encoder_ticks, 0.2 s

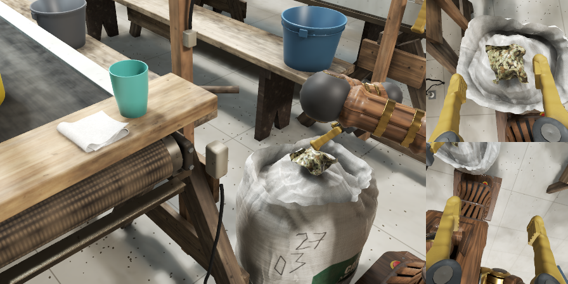R joints 131 36 87 101 126 103 -111, 375 -145 957, 0 0 -100, 0 -100 0, 100. L joints 103 28 65 125 52 79 111, 457 104 678, 59 7 -80, 10 -99 -1, 100. Torso joints 137. Camera -31 983 1344, 59 -55 -59, -68 -74 1
3541,2454,3033,3200,3486,3220,783,100,3223,2369,2791,3475,2635,2952,3317,100,137

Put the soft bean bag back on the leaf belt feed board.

3541,2454,3033,3201,3487,3219,784,100,3197,2346,2786,3448,2626,2932,3315,100,137
